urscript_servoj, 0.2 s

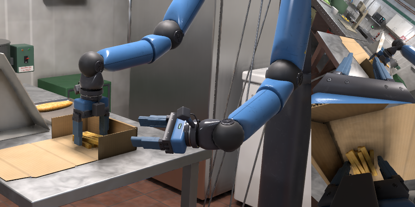R joints -17 32 53 0 -85 -90, 593 -63 23, 0 -1 -100, 96 28 0, 84. L joints 26 5 73 89 -71 110, 568 216 122, 69 -72 -9, -59 -63 51, 60. Torso joints 819. Base. Camera 1125 1331 512, -46 -85 -25, -89 46 4
servoj([-0.2909, 0.5573, 0.9174, -0.0051, -1.4768, -1.5678]) # right
rq_move(27) # right
servoj([0.4469, 0.0816, 1.2817, 1.5483, -1.2384, 1.9197]) # left
rq_move(93) # left
set_torso([0.819])
set_base([0.000, 0.000, 0.0000])

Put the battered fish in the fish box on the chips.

servoj([-0.2921, 0.5327, 1.0785, -0.0052, -1.6131, -1.5674]) # right
servoj([0.4530, 0.0617, 1.2630, 1.6399, -1.1670, 2.0616]) # left
set_base([0.000, 0.000, 0.0001])
